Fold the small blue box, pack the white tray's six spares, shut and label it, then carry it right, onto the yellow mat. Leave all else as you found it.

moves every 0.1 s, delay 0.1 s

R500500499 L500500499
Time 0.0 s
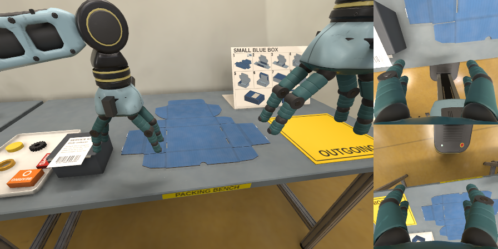C532 R550532306500600500400500500112t519434631i519566631m481566631r481434631e599507255 L467556322500600500600500500112t519566631i519434631m481434631r481566631e408515276 E500532

R500498499 L500498499
R500495499e500496501 L500495499e501496501
R500490499e500491501 L500490499e500491500
R499486499e500485501 L500485499e500485500
R500481499e500480500 L499481499e500480501
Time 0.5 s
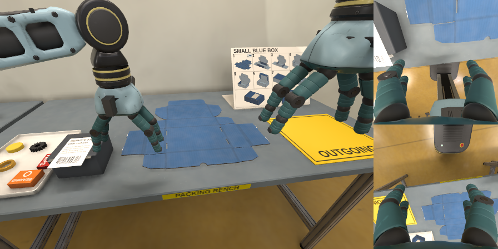C532 R550532306500600500400500500112t519434631i519566631m481566631r481434631e599507255 L467556322500600500600500500112t519566631i519434631m481434631r481566631e408515276 E500532

R500476499e499476500 L499476499e500476501
R500470499e498473501 L500471499e501474500
R499467498e497472501 L500467499e502473500
R499469498e498473501 L500469499e501473500
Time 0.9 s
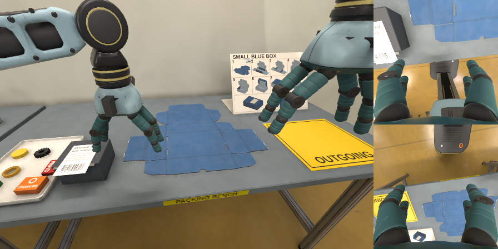C532 R550532306500600500400500500112t519434631i519566631m481566631r481434631e599507255 L467556322500600500600500500112t519566631i519434631m481434631r481566631e408515276 E500532

R500471499e499473501 L500471499e501473501
R500472499e500473501 L500472499e500473501
R500472499e500472501 L500472499e500473501
R500472499e500472501 L500472499e500473500
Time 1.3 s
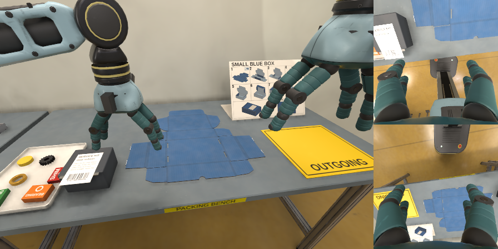C532 R550531306500600500400500500112t519434631i519566631m481566631r481434631e598506255 L467554322500600500600500500112t519566631i519434631m481434631r481566631e408515276 E500532

R500472499e499472501 L499472498e500473500
R500473499e500473501 L499473499e500473500
R500472499e500473501 L500472499e500473500
R499472499e499473501 L500471499e501473501
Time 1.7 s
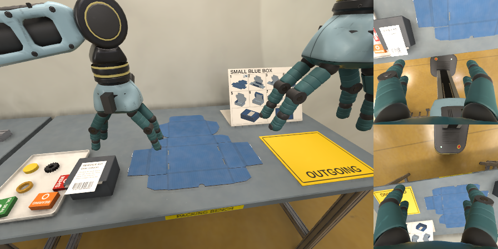C532 R550531306500600500400500500112t519434631i519566631m481566631r481434631e598506255 L467554322500600500600500500112t519566631i519434631m481434631r481566631e408515275 E500532

R500472499e499473501 L500472499e501473501
R500474498e500473500 L500474499e500474501
R500473498e500473500 L500473499e500473501
R499472499e499473501 L500472499e500473500
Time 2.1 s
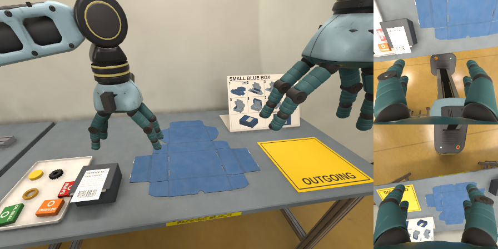C532 R550531306500600500400500500112t519434631i519566631m481566631r481434631e598506255 L467554322500600500600500500112t519566631i519434631m481434631r481566631e408515275 E500532

R499472499e499473501 L500473498e500473500
R500473499e499473501 L499473498e500473500
R500473499e500473501 L499473499e500474501
R500473498e500473501 L500473499e500473501
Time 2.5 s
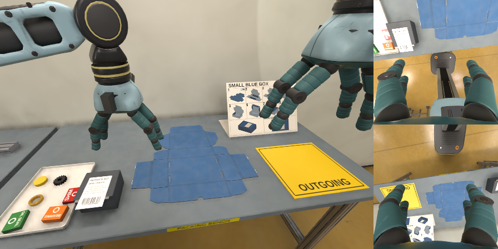C532 R550531306500600500400500500112t519434631i519566631m481566631r481434631e598506255 L467554322500600500600500500112t519566631i519434631m481434631r481566631e408515275 E500532

R500473498e500473501 L500473499e500473501
R500473499e500473501 L500473499e501473501
R500473499e499473501 L500473499e500473501
R499472499e499473501 L500472499e501473501
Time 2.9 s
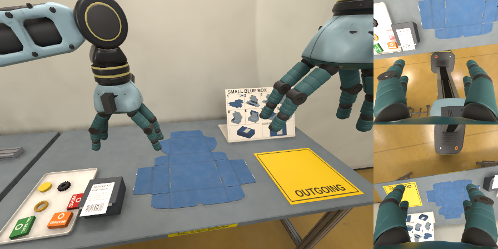C532 R550531306500600500400500500112t519434631i519566631m481566631r481434631e598506255 L467554322500600500600500500112t519566631i519434631m481434631r481566631e408515275 E500532

R499472499e499473501 L500472499e501473500
R500473498e499473501 L499473498e500474500
R500475498e500474501 L499475498e500475501
R500478498e502475501 L500478498e499476501
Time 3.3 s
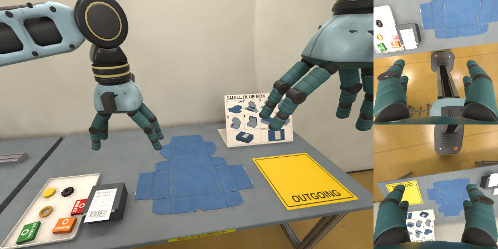C532 R550531306500600500400500500112t519434631i519566631m481566631r481434631e598506255 L467554322500600500600500500112t519566631i519434631m481434631r481566631e408515275 E500532

R500483499e502479501 L500483499e499479501
R500488499e501485501 L500488499e500485501
hold
hold
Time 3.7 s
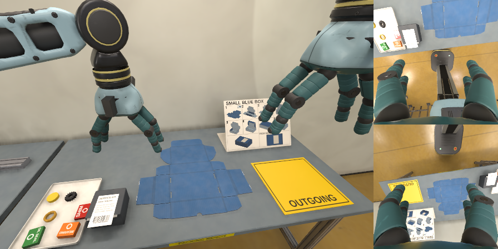C532 R550532306500600500400500500112t519434631i519566631m481566631r481434631e599507255 L467556322500600500600500500112t519566631i519434631m481434631r481566631e408515276 E500532

hold
hold
B500497501
B500488505
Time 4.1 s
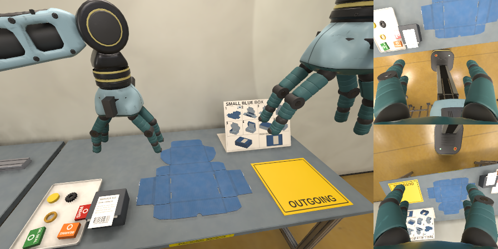C532 R550532306500600500400500500112t519434631i519566631m481566631r481434631e599507255 L467556321500600500600500500112t519566631i519434631m481434631r481566631e408515275 E500532

B501475511
B501462517
B501453521
B502447523
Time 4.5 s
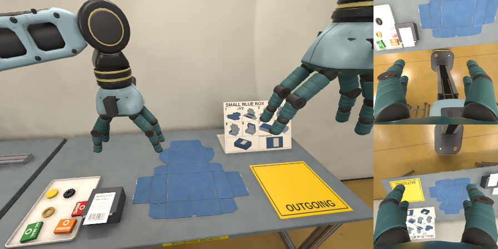C532 R551532306500600500400500500112t519434631i519566631m481566631r481434631e599507254 L468556322500600500600500500112t519566631i519434631m481434631r481566631e408515276 E500532

B502445524
B502447523
B502453521
B502461518
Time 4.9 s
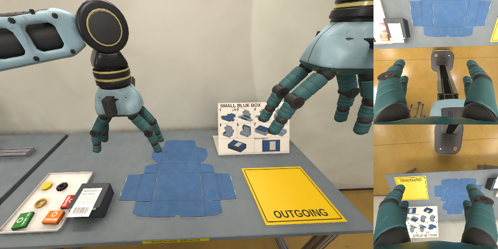C532 R550533306500600500400500500112t519434631i519566631m481566631r481434631e596507254 L467556322500600500600500500112t519566631i519434631m481434631r481566631e405515276 E500532

B501472513
B500485507
hold
hold
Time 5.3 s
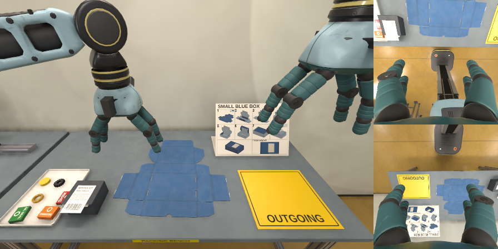C532 R549533306500600500400500500112t519434631i519566631m481566631r481434631e596507255 L467556321500600500600500500112t519566631i519434631m481434631r481566631e405515275 E500532

hold
hold
hold
L503499499
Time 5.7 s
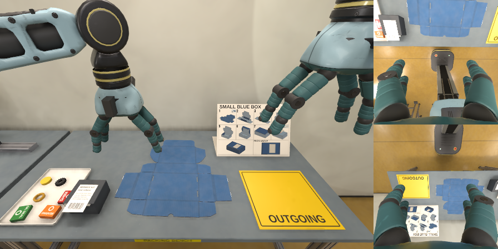C532 R550532306500600500400500500112t519434631i519566631m481566631r481434631e600507255 L468556322500600500600500500112t519566631i519434631m481434631r481566631e409515275 E500532

hold
hold
hold
E500509
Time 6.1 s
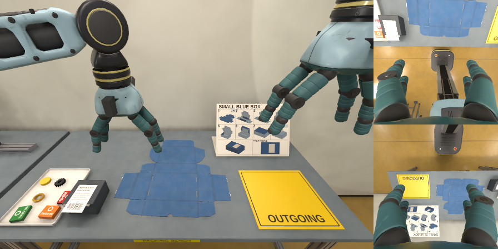C532 R550532306500600500400500500112t519434631i519566631m481566631r481434631e599507255 L467556322500600500600500500112t519566631i519434631m481434631r481566631e408515275 E500532

E500533
E500565
E500593
E500606
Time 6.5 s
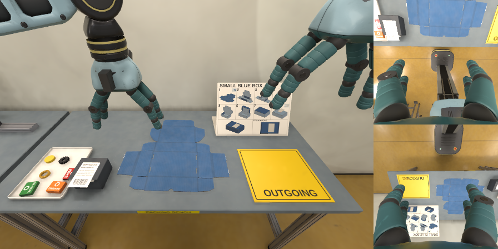C541 R550529307500600500400500500112t519434631i519566631m481566631r481434631e599503256 L467553323500600500600500500112t519566631i519434631m481434631r481566631e408512277 E500542

E500598
E500570
hold
hold
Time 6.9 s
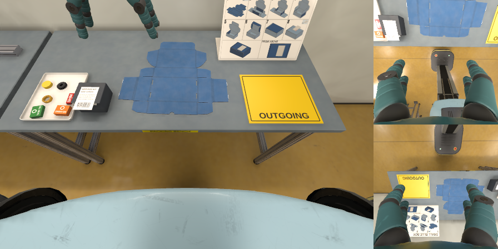C564 R550522313500600500400500500112t519434631i519566631m481566631r481434631e599497262 L467546328500600500600500500112t519566631i519434631m481434631r481566631e408505282 E500564

hold
hold
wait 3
L500500499500501500500
L500501501500503500500
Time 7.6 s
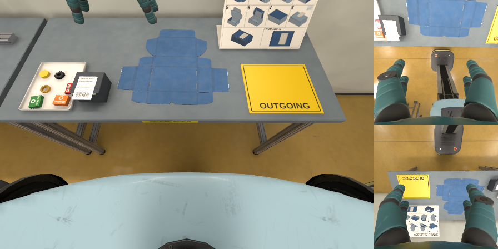C566 R550522313500600500400500500112t519434631i519566631m481566631r481434631e599496262 L467545329500600500600500500112t519566631i519434631m481434631r481566631e408505283 E500566

L500503503501508499500
L500505507501514499500
L500508511502521498500
L500510515503528498500
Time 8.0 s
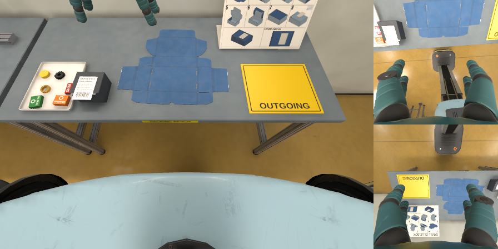C566 R550522313500600500400500500112t519434631i519566631m481566631r481434631e599496262 L467547331501600500599499489112t519566631i519434631m481434631r481566631e408506284 E500566

L499513519504534498500e497519514
L498515522505539498500e496524516
L497518525506544498500e495528517
L495522528507548498500e495530517
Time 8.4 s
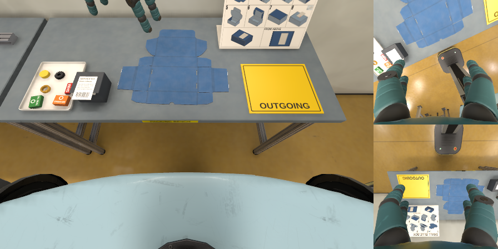C566 R550522313500600500400500500112t519434631i519566631m481566631r481434631e599496262 L467551338504600504587498451112t519566631i519434631m481434631r481566631e407511288 E500566

L493525530508551498500e494533516
L491528531509553499500e494535515
L488531532510555501500e494538513
L485534532511556502500e494539511
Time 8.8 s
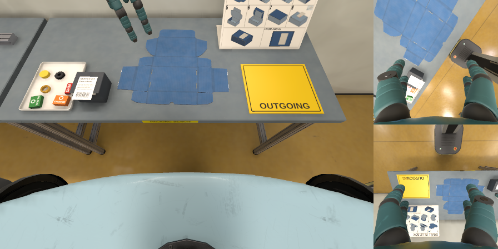C566 R550522313500600500400500500112t519434631i519566631m481566631r481434631e599496262 L465560348509599508544503410112t519566631i519434631m481434631r481566631e405522293 E500566

L481537532511557504500e494541509
L477540531511556505500e494542507
L473542529511555507500e493542503
L470544526511554508500e494541502
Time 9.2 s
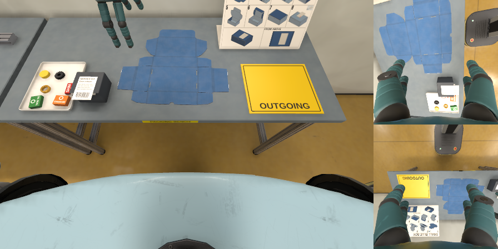C566 R550522313500600500400500500112t519434631i519566631m481566631r481434631e599496262 L459573359512598513480515403112t519566631i519434631m481434631r481566631e403535296 E500566

L468545523511552509500e493539499
Re498501501 L466546519509549511500e494538496
L464546515508546512500e494536494
L464544512506543512500e495532493
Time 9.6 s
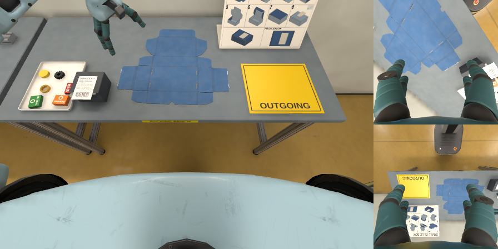C566 R550521313500600500400500500112t519434631i519566631m481566631r481434631e599496262 L448587368511598516427519434112t519566631i519434631m481434631r481566631e401548296 E500566

L464542508505540512500e495529492
L466539504504536512500e496528492
L468535502503531511500e496523492
L472530500501526510500e497519492
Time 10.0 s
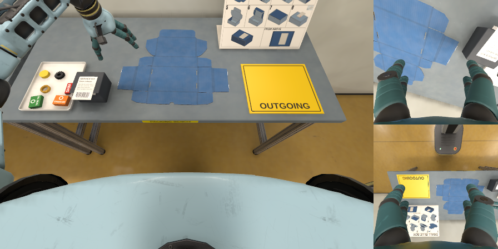C566 R550522313500600500400500500112t519434631i519566631m481566631r481434631e599496262 L436602371506598518404510475112t519566631i519434631m481434631r481566631e399559294 E500566

L477524499501521508500e498515494
L482518498500516507500e499510496
L488512498500511505500e500508497
hold
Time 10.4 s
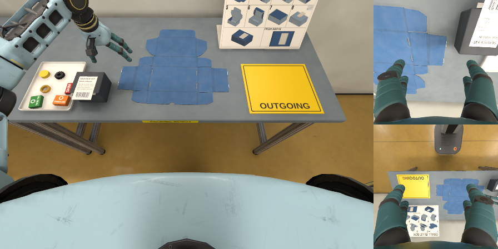C566 R550522313500600500400500500112t519434631i519566631m481566631r481434631e599496262 L428610371502598517400502499112t519566631i519434631m481434631r481566631e398565291 E500566

L498502498
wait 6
L500499498
hold
hold
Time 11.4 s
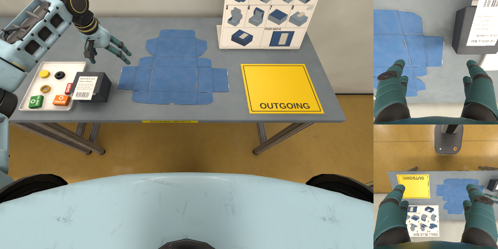C566 R550522313500600500400500500112t519434631i519566631m481566631r481434631e599496262 L427611370500599517400500503112t519566631i519434631m481434631r481566631e397566291 E500566

hold
L501499499
R499501500500499501500
R495504502499496503500
R490507505498492506500
R483512509497487510500 L500499499
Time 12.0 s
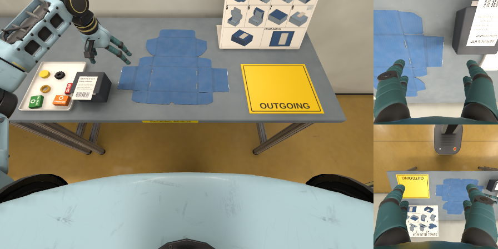C566 R549522313499600499400499498112t519434631i519566631m481566631r481434631e599497262 L427611370500599517400500503112t519566631i519434631m481434631r481566631e397566291 E500566

R477516512497483514500
R470520515497479519500
R464522517497475524500
R459523519498473529500
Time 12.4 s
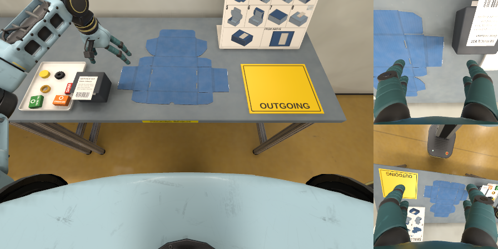C566 R542527317485599494403485481112t519434631i519566631m481566631r481434631e599500268 L427611370500599517400500503112t519566631i519434631m481434631r481566631e397566291 E500566

R455524521500473533500
R453524523502474538500
R452523526505476542500
R454521531508480546500
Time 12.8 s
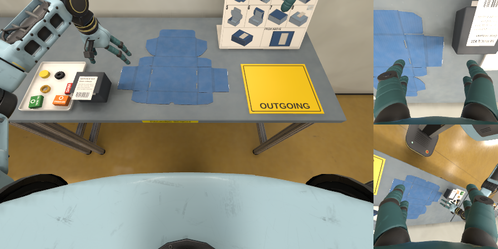C566 R526535324456588483425453453112t519434631i519566631m481566631r481434631e600508279 L427611370500599517400500503112t519566631i519434631m481434631r481566631e397566290 E500566

R458520537511486549500
R464520543514494550500
R473523552517503549500
R485530560519513546500
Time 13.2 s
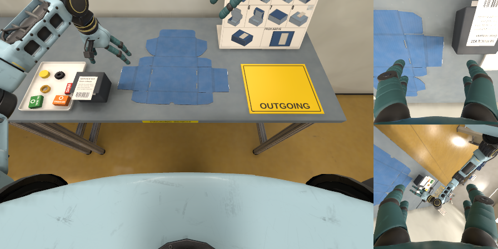C566 R510541336420556477469430436112t519434631i519566631m481566631r481434631e602524289 L427611370500599517400500503112t519566631i519434631m481434631r481566631e397566290 E500566

R499540568520522541500
R514554573520532533500
R528569577516542524500
R534576575502551517500e506565486
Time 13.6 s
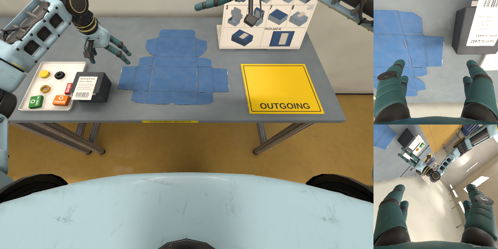C566 R507552358401514502490436424112t519434631i519566631m481566631r481434631e604546292 L427611370500599517400500503112t519566631i519434631m481434631r481566631e397566290 E500566

R532576565483554513500e502551487
R525576548464552512500e500537489
R518583526451547509500e497528493
R513593504445541503500e496523495
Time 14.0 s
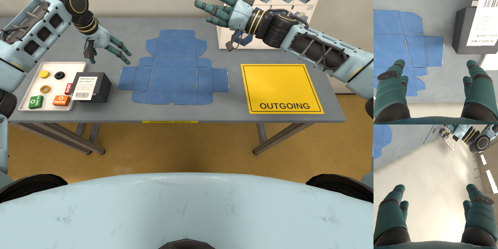C566 R516576383417500556463425445112t519434631i519566631m481566631r481434631e605564289 L427611370500599517400500503112t519566631i519434631m481434631r481566631e397566290 E500566

R514594487447535494500e494518498
R519581481455527482500e491513502
R526559484466516469500e488505508
R532536489474505460500e485499514
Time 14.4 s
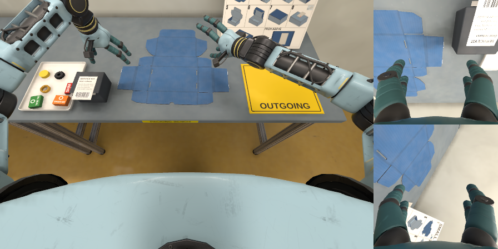C566 R523606384447542574451414514112t519434631i519566631m481566631r481434631e604571287 L427611370500599517400500503112t519566631i519434631m481434631r481566631e397566290 E500566

R534518492479495457500e484493517
R533505490480488459500e483492517
R529498485479484463500e482492517
R524493480478482469500e483491516
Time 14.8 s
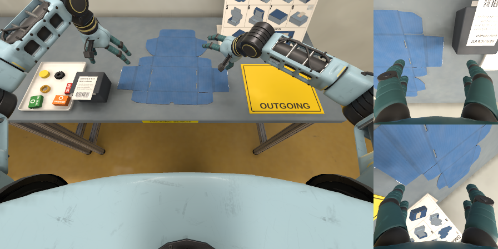C566 R534617380476577559419450532112t519434631i519566631m481566631r481434631e599570291 L427611370500599517400500503112t519566631i519434631m481434631r481566631e397566290 E500566

R519490477479481474500e484492514
R515488477480481480500e486492512
R512488478482482484500e488493510
R509488480484484488500e489494509
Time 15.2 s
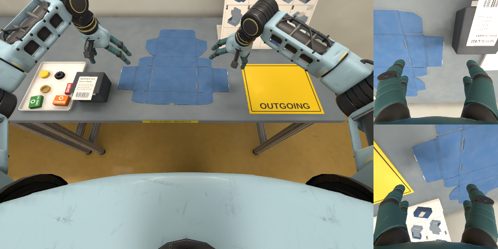C566 R542615373493593535403486520112t519434631i519566631m481566631r481434631e595568295 L427611370500599517400500503112t519566631i519434631m481434631r481566631e397566290 E500566

R506490484487487492500e491495507
R504492488491491495500e492497506
R502495493495495497500
hold
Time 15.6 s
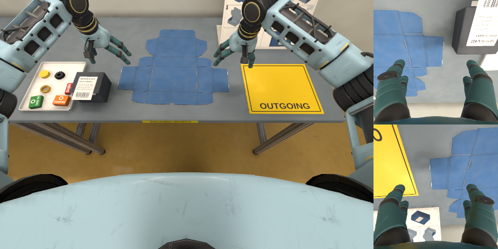C566 R544612367499598520400498505112t519434631i519566631m481566631r481434631e593566297 L427611370500599517400500503112t519566631i519434631m481434631r481566631e397566290 E500566

R501498498
hold
hold
hold
